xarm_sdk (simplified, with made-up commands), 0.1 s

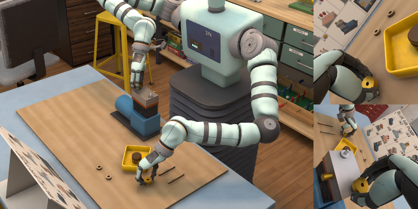R 400 -32 1002, -1 -2 -100, 85 52 -1, 27, tips 14 20 104, 18 61 105, 4 60 105. L 573 240 826, 1 0 -100, -98 19 -1, 20, tips 13 -22 104, 17 -55 105, 4 -56 105. Base. Camera 1161 1010 1767, -53 -65 -55, -78 63 1
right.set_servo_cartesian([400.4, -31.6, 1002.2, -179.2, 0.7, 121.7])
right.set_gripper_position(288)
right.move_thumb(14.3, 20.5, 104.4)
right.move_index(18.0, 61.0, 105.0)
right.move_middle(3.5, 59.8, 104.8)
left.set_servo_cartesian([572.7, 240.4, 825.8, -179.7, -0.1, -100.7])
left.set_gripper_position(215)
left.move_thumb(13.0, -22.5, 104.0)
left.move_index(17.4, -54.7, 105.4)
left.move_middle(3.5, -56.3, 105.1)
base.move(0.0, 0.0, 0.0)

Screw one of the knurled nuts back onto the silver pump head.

right.set_servo_cartesian([400.8, -32.1, 1001.8, -179.3, 0.2, 149.2])
right.set_gripper_position(346)
right.move_thumb(13.3, 16.5, 104.4)
right.move_index(18.0, 62.0, 105.0)
right.move_middle(3.5, 62.7, 104.8)
left.set_servo_cartesian([572.5, 240.7, 825.8, -179.6, -0.1, -100.7])
left.set_gripper_position(59)
left.move_thumb(12.2, -36.5, 100.0)
left.move_index(16.9, -46.7, 103.3)
left.move_middle(4.4, -49.3, 102.1)
base.move(-0.1, 0.0, 0.0)
